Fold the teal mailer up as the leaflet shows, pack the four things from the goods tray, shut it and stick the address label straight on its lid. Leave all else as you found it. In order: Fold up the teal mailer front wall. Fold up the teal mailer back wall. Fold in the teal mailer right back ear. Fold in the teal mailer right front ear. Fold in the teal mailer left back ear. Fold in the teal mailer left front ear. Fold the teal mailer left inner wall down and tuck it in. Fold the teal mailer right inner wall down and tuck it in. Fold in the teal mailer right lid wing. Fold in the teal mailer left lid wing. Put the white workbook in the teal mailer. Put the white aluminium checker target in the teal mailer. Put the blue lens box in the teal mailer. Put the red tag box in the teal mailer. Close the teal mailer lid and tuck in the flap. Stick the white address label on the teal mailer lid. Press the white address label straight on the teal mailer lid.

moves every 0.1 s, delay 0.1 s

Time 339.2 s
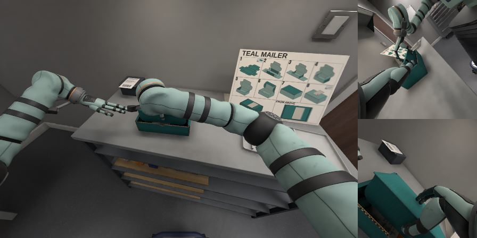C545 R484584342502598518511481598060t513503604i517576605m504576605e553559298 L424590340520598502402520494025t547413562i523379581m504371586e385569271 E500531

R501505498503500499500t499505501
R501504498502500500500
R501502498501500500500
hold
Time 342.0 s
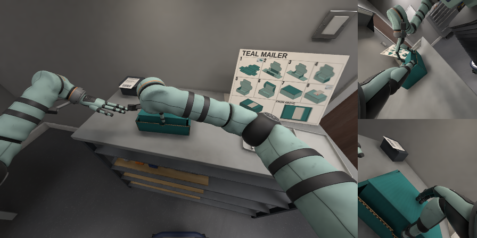C545 R484585342501600510512490599065t509500605i517576605m503577605e552560298 L424590340520598502402520494025t547413562i523379581m504371586e385569271 E500531

R501500500494500501500t502505501
R501500500494500501500
R501500500493500501500
R501500500493500502500
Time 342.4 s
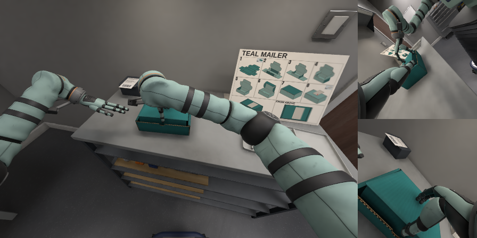C545 R484585342500600501512499599063t511501605i517576605m503578605e551559298 L424590340520598502402520494025t547413562i523379581m504371586e385569271 E500531

R501500499493500502500
R501500499493500501500t498488497
R501500499494500501500t498487497
R501500498494500501500t499491498
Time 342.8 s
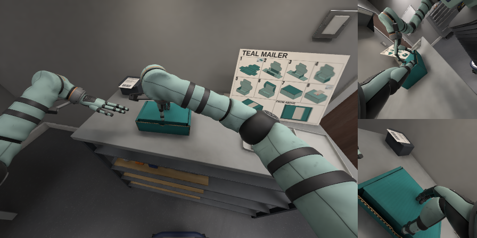C546 R484586342498600490512510599062t511502606i517576605m503577605e550558298 L424590340520598502402520494025t547413562i523379581m504371586e385569270 E500531

R501498498502500500500t500498500
hold
R501498499501500500500
hold
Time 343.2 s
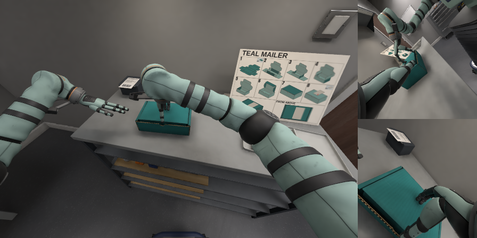C546 R484586342498600490512510599071t510493604i517576605m503576605e550558298 L424590340520598502402520494025t547413562i523379581m504371586e385569270 E500531

hold
hold
R501501498
R501503498
R501504498
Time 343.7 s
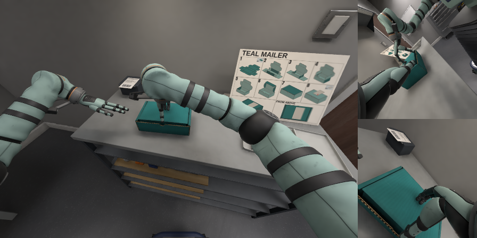C546 R484586342498599490512510599070t510493604i517576605m503576605e550558298 L424590340520598502402520494025t547413562i523379581m504371586e385569270 E500531

hold
hold
R501501499
R501502499
R501502498
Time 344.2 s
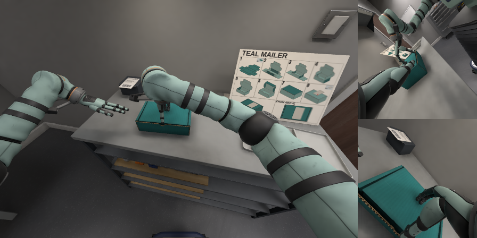C545 R484587342498599490512510599070t510493604i517576605m503576605e550558298 L424590340520598502402520494025t547413562i523379581m504371586e385569270 E500531

hold
R501503497
hold
R501502497i500499500
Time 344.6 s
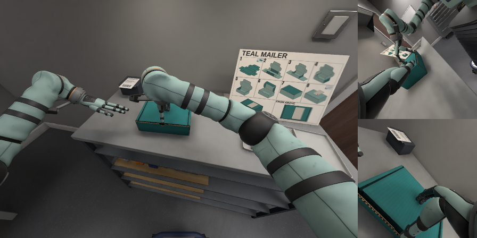C545 R484587342498600491512509599071t510493604i517577605m503576605e550559298 L424590340520598502402520494025t547413562i523379581m504371586e385569271 E500531

R501502497m500498501
R501503496
hold
R501502497m500499501
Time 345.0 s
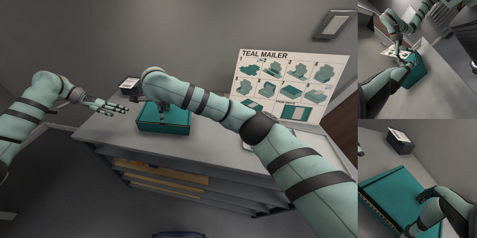C545 R484587341498600491512509599071t510493604i517577605m503577605e550559298 L424590340520598502402520494025t547413562i523379581m504371586e385569271 E500531

hold
R501503498
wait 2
R501494499499500500500
R502488498500499500500
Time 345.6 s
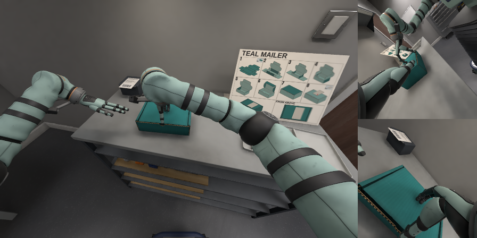C545 R484587341498600491512509599071t510493604i517576605m503577605e550559298 L424590340520598502402520494025t547413562i523379581m504371586e385569271 E500531

R506481497502498500500m500499500
R511477495505497500500
R516478495507495500500
R520481496507495500500
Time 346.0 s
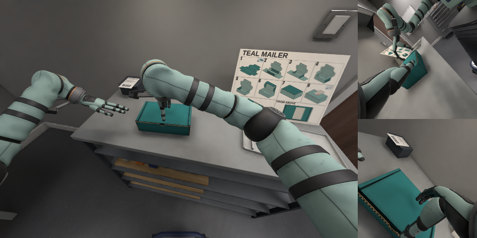C546 R486580340499600495509505599070t510493604i517576605m503576605e553555298 L424590340520598502402520494025t547413562i523379581m504371586e385569270 E500531

R523485497506495500500
R525487497506494500500
R526488496505494500500
R526491496505495500500
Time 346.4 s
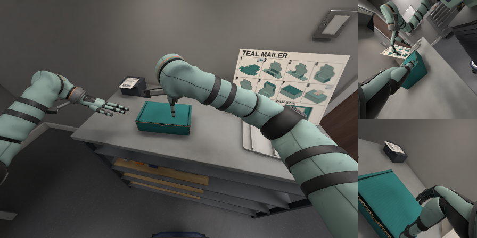C546 R495573339498600506500494600070t510493604i517576605m503576605e565555298 L424590340520598502402520494025t547413562i523379581m504371586e385569270 E500531

R526492497505496500500e524509495
R527493497505496499500
R527494497504496500500
R527495497504496500500
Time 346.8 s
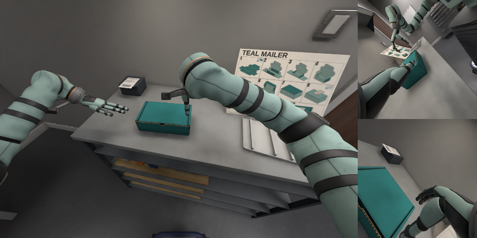C546 R507570338498599514493486599070t510493604i517576605m503576605e577557296 L424590340520598502402520494025t547413562i523379581m504371586e385569270 E500531

R525497498504496500500
R522497498503497500500
R518498498502498500500
R514499498502498500500
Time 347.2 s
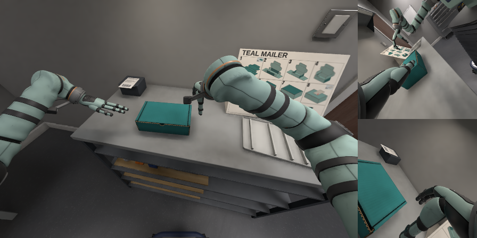C546 R517569338497598519487480597070t510493604i517576605m503576605e587560291 L424590340520598502402520494025t547413562i523379581m504371586e384569270 E500531

R508498499
hold
hold
hold
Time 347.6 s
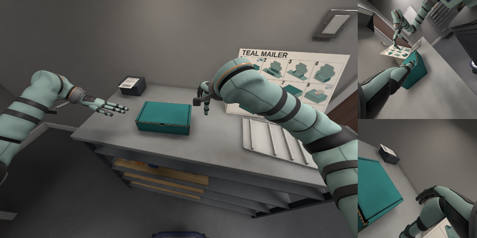C546 R521569338496598521485479597070t510493604i517576605m503576605e591561289 L424590340520598502402520494025t547413562i523379581m504371586e385569270 E500531

hold
hold
R501498497
hold
hold
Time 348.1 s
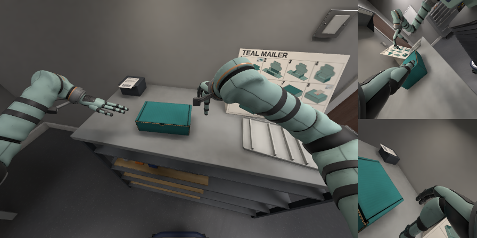C546 R521569338496598521485479597070t510493604i517576605m503576605e591561289 L424590340520598502402520494025t547413562i523379581m504371586e385569270 E500531

R501498499
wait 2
Lt509507504i499504505m500502502
Lt519528517i497513513m500511509
Lt512553532i496523518m500523515
Lt484572537i496523516m500532516
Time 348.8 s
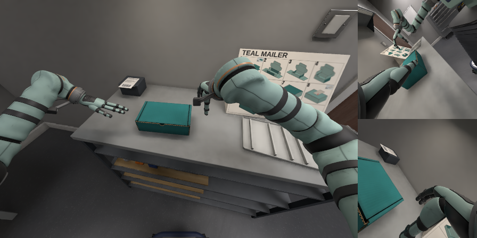C546 R521568338496598521485479597070t510493604i517576605m503576605e591561289 L424590340520598502402520494029t555421568i522384587m504375589e385569270 E500531

Lt451573526i498519511m500525511
Lm500517504
Lt471527499m500508501
Lt489511497
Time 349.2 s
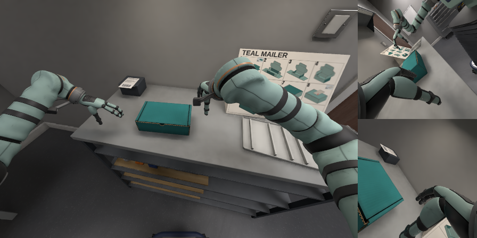C546 R521568338496598521485479597070t510493604i517576605m503576605e591561289 L424590340520598502402520494079t525500606i518409603m504407605e385569270 E500531

L501498499t495498499i500507501m500504500
L500496501503503503500t497490500i500512501m500509500
L500494503506505506500t498484501i500515501m500513500
L500493504509507508500t499485500i500513500m500513500
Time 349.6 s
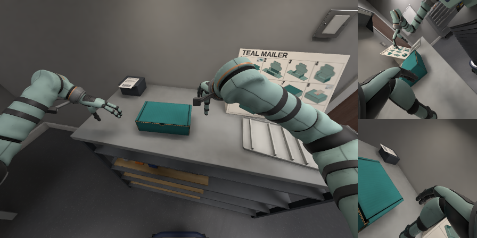C546 R521568338496598521485479597070t510493604i517576605m503576605e591561289 L424589341519598504402519496076t513505604i518417605m504414605e385568271 E500531

L499493505511509509500t500487500i500512500m500512500
L499492506511510510500t500489500i500512500m500512500
L499492506511510510500t500490500i500510500m500512500
L499493507511510510500t500498500i500505500m500510500
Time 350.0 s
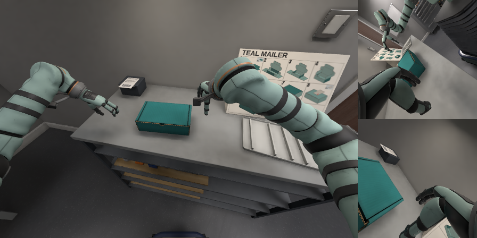C546 R521568338496598521485479597070t510493604i517576605m503576605e591561289 L422587344507598517401505511043t513488604i518434605m504430605e386566273 E500531

L499494507512510510500t500498500i500503500m500505500
L500494507512510510500t500498500m500503500
L500495507511509510500t501492499i500506499
L500496508511509510500t500499500i500501500
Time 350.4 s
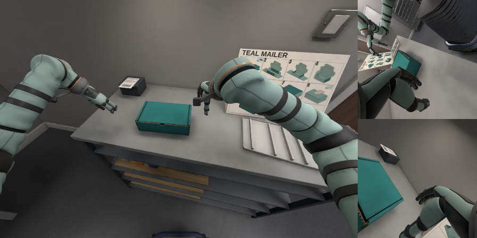C546 R521568338496598521485479597070t510493604i517576605m503576605e591561289 L421585348496594534404487526031t513484604i518440605m504439605e388565275 E500531

L500496508512510510500t500495499i500504499m500502499
L500495508512510510500t500501500i500498500m499500500
L500496509511509510500
L500497509511509510500t500502501
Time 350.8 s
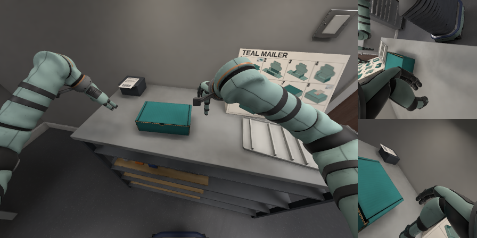C546 R521568338496598521485479597070t510493604i517576605m503576605e591561289 L421583353489585551412467535024t513479604i518443605m504441605e390565277 E500531

L500498509512510510500
L500498509512510510500
L501498509511510510500
L501499510511509511500
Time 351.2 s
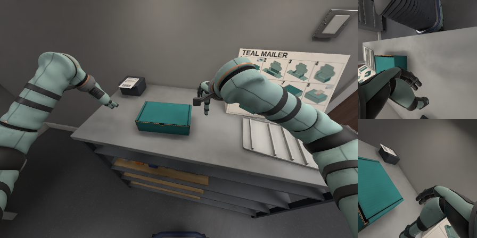C546 R521568338496598521485479597070t510493604i517576605m503576605e591561289 L421583358485573567425448540028t513481605i518441605m503440605e391568277 E500531

L500499510512509510500
L500499510512510510500
L500499510511510510500
L501500510511509510500
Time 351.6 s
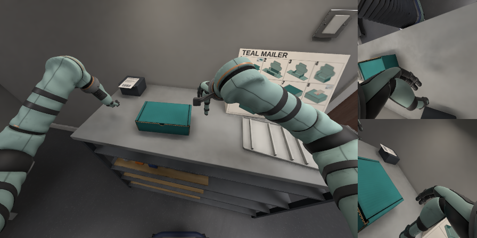C546 R521568338496598521485479597070t510493604i517576605m503576605e591561289 L420582363486558580440430540028t513481605i518441605m503440605e393571278 E500531

L501501511512509510500
L500501512512510510500
L501501512512510510500
L502502512512509510500
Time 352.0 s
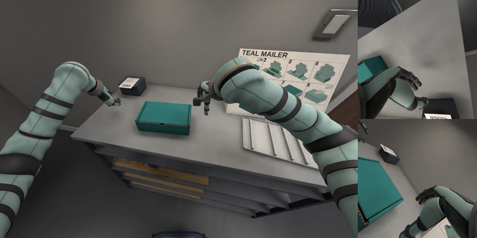C546 R521568338496598521485479597070t510493604i517576605m503576605e591561289 L421583369492541591458416534028t513481605i518441605m503440605e395576277 E500531

L501503512511509510500
L502503513511510510500
L502503514512510510500
L501504514512510510500
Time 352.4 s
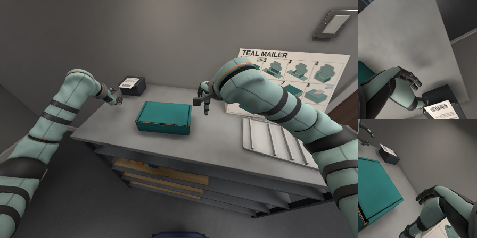C546 R521568338496598521485479597070t510493604i517576605m503576605e591561289 L421584376501524597476406524028t513481605i518441605m503440605e396580277 E500531

L502504514512509510500
L502504513511509509500e508509500
L501504511509508508500
L501503509508506506500
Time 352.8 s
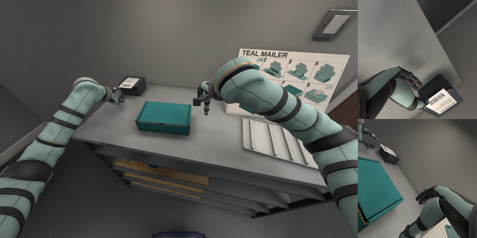C546 R521569338496598521485479597070t510493604i517576605m503576605e591561289 L422586383513508599493401509028t513481605i518441605m503440605e398583276 E500531

L501502507506504505500
L501500503503502503500
hold
hold
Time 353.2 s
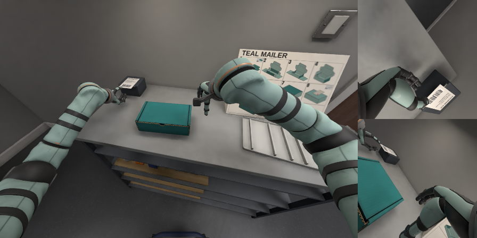C546 R521569338496598521485479597070t510493604i517576605m503576605e591561289 L423588386519501598502400501028t513481605i518441605m503440605e400585276 E500531

hold
hold
hold
L500497499
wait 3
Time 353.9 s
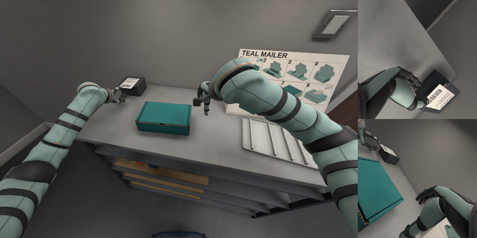C546 R521569338496598521485479597070t510493604i517576605m503576605e591561289 L423588386519501598501400501028t513481605i518441605m503440605e399584276 E500531

L501498501t500494500i500504500m500505500
L502498504
L502498508m500505500
L502498510t500498499i499500500m501500500
L503498510t500494499i500503500m501501500
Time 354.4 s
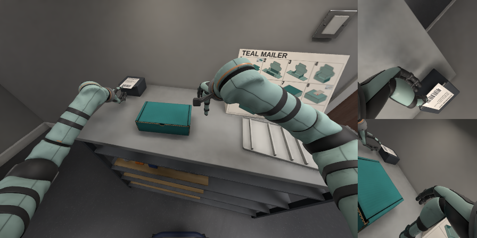C546 R521569338496598521485479597070t510493604i517576605m503576605e591561289 L423588389519501598501400501018t513476605i518444605m503445605e401583278 E500531

L503498509t500501500i500500501m501500500
L502498510t500496499i500502499m500502499
L502498510t500502500i500501500m500501500
L502498507
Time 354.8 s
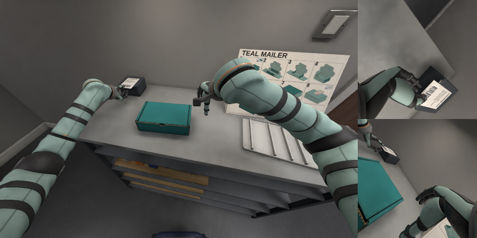C546 R521569338496598521485479597070t510493604i517576605m503576605e591561289 L424588394519501598501400501015t513473604i518445605m504445605e405581282 E500531

L502498504
L501498501
hold
hold
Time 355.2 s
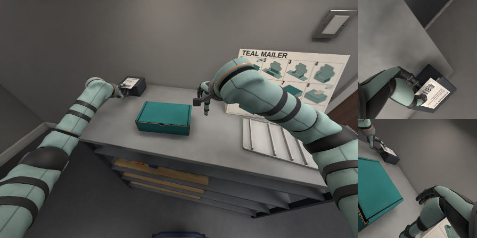C546 R521569338496598521485479597070t510493604i517576605m503576605e591561289 L424588397519501598501400501015t513474604i518446605m504446605e407579283 E500531

hold
Lt500497500i500505500m500505500
L500499498
Li500505500m500505500
Lt500497501i500505500m500505500
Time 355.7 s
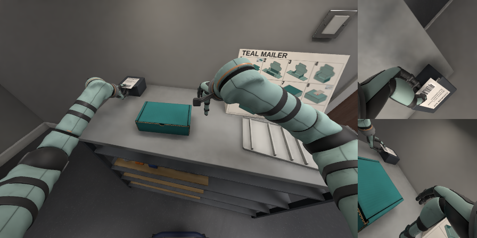C546 R521569338496598521485479597070t510493604i517576605m503576605e591561289 L424588397519501598501400501009t513472604i518450605m504450605e407579283 E500531

L501498499i500505500m500505500
Lt500496500i500506500m500505500
Lt500494500m500505500
Lt500494500
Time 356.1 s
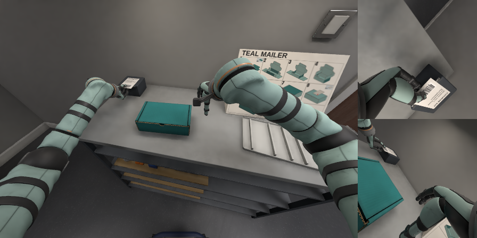C546 R521569338496598521485479597070t510493604i517576605m503576605e591561289 L424588397519501598501400501001t513469605i518456606m504456605e407579283 E500531

Lt500497500m499500500
Lt500495498i499506498m500501499
Lt501490495i499509496m500503497
Lt501487494i499510496m500505497
